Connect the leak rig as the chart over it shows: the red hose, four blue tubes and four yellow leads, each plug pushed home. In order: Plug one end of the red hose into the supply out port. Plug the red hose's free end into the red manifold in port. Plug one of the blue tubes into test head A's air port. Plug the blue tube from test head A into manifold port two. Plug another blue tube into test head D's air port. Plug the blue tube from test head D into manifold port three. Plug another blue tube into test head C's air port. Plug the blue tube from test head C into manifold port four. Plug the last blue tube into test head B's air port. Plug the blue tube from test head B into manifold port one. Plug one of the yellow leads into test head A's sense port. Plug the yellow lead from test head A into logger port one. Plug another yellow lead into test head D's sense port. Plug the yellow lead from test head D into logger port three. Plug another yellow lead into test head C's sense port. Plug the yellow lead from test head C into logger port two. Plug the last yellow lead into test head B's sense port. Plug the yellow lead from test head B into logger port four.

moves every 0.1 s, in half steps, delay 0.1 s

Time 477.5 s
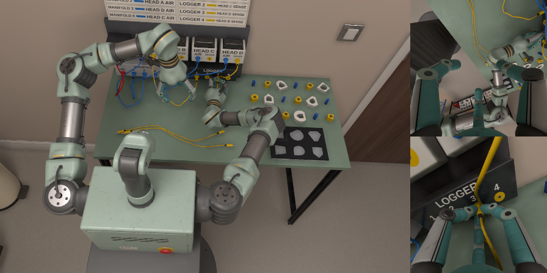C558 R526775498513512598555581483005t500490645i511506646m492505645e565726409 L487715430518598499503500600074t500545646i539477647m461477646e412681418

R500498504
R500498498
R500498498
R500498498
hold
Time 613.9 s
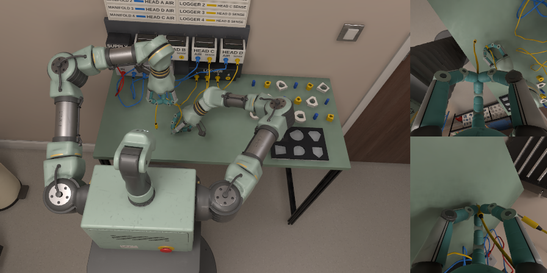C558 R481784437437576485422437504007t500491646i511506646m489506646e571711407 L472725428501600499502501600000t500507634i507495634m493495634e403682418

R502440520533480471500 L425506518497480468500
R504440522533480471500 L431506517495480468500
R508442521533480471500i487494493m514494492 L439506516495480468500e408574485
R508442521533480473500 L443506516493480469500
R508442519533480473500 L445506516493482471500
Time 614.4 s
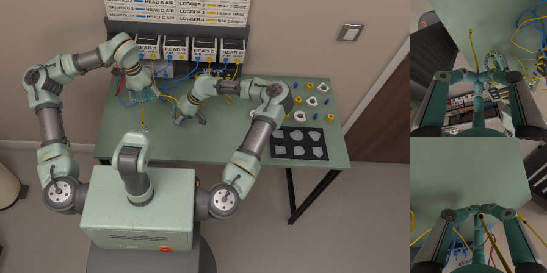C558 R482773442454589496413454482007t500491646i511506646m489506646e564693408 L459727432522597499489504599000t500507634i507495634m493495634e380695416

R506442521535480472500 L451506515491482475500
R504442524535480470500 L459506514492482481500
R501444530535480470500 L473506515493482489500
R497444534533482471500 L484506518491480495500
R496446537533482473500 L492506517492482499500
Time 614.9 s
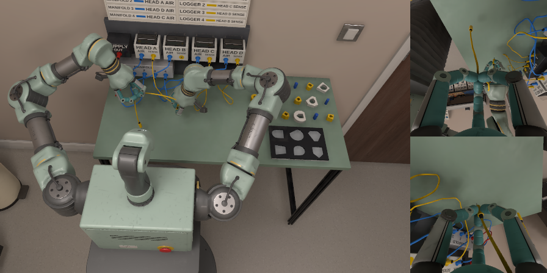C558 R484760449475595517411484457007t500491646i511506646m489506646e557678407 L448729436542591498475513596000t500507634i507495634m493495634e367707412

R494446539533482473500 L494506517492482501500
R492446537533480473500 L493506515492482501500
R490446537533480473500 L493504515492480501500
R490446537535480472500 L493504515492480501500
R492450537535480472500e453468493 L495504515492482501500
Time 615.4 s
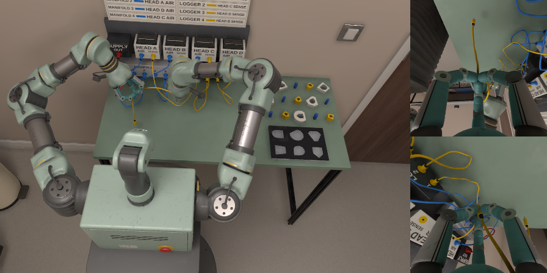C558 R483748458491592538418515445007t500491646i511506646m489506646e547668405 L446731440543590498462520590000t500507634i508495634m493495634e366708411

R495458535535480472500 L499506514492482501500
R499468532533480471500 L504506516492482501500
R505478530533482471500 L510506515492482501500
R507488527533482473500 L514506515492482501500
R508494523535480472500 L518504514492482499500
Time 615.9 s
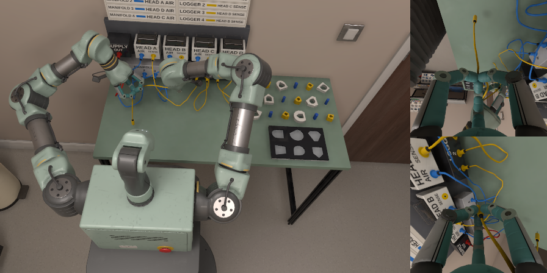C558 R482740467503580560434546441006t500491646i511506646m489506646e538661403 L446732444542591499449525583000t500507634i508495634m493495634e367709412

R508500521535480472500e490524519 L520504514492482499500
R508502519535480472500e501538526 L522504514492482501500
R508504521533480473500e503544528 L520506514492482501500
R510502523533480473500e511554529 L522506516492480501500
R512504523533480473500e515558529 L522506516492480501500
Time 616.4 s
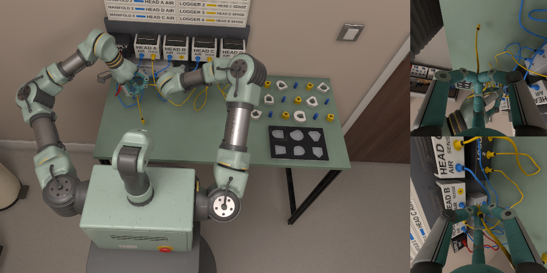C558 R484739472507563577453570447006t500491646i511506646m489506646e536665407 L449734447543590498440530574000t500507634i508495634m493495634e372710414

R511506525533482473500e521568532 L523504514494482501500
R509506527534482474500t500508496m515495492e521574532 L521504510492482501500
R506510536530484477500e523582532 L519502506492482499500
R503516546528484479500e519584528 L512500501492482499500
R496524559524486481500e505576526 L508496497492482501500
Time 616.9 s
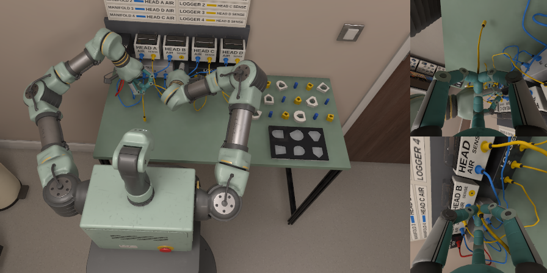C558 R486741480505539592478590463006t500491646i511506646m489506646e540679413 L454736451542591499429534562000t500507634i508495634m493495634e376711417

R492528561520488484500e496576524 L504496496492482501500
R492520543e498554516
hold
hold
R502496498502500500500
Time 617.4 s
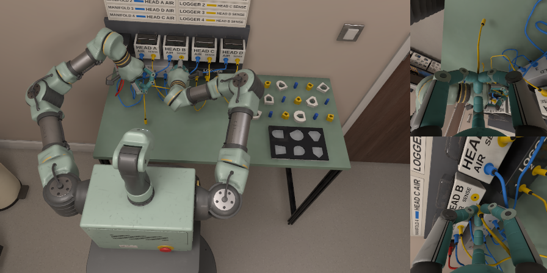C558 R484745491502527596490596474006t500491646i511506646m489506646e541692417 L455736451543590499423537552000t500507634i508495634m493495634e377712417

hold
Ri486494492 L500498498
hold
hold
hold
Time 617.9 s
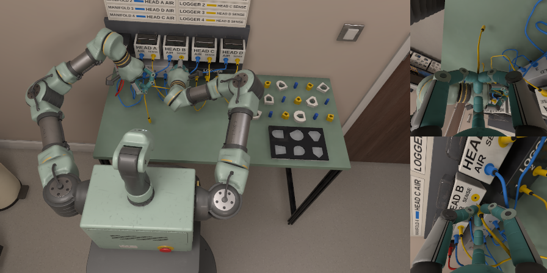C558 R484745491502526597490596474006t500491646i511506646m489506646e541692417 L455736451543590499423537552000t500507634i508495634m493495634e377712417

R504498496 L504496496
hold
R504498498
hold
hold
